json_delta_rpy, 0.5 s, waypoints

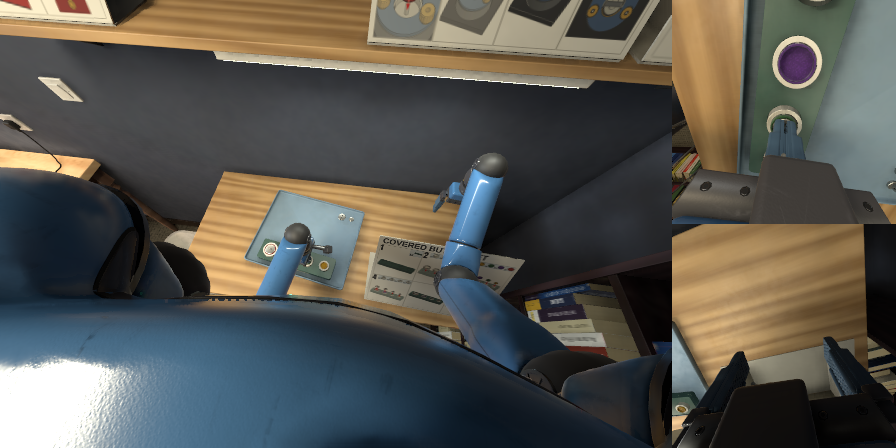R 575 -277 212, 0 0 -100, 0 -100 0, 94. L 324 191 64, 0 0 -100, 100 -5 0, 2. Base. Camera 91 15 891, 44 11 -89, 25 -97 0

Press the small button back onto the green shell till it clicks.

{"right": {"position": {"x": 0.3, "y": 0.2, "z": -0.4}}, "left": {"position": {"x": 0.2, "y": 1.1, "z": -3.2}, "grip": 0.00}, "base": {"forward": -0.1, "left": 0.0, "turn_left": 0.0}}
